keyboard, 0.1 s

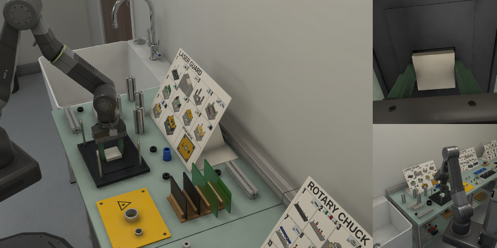R -276 1012 1287, 0 100 1, -90 0 -43, 55. Base. Camera 1923, -1 57 82, 100 1 0

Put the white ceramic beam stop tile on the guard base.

> f1 z15
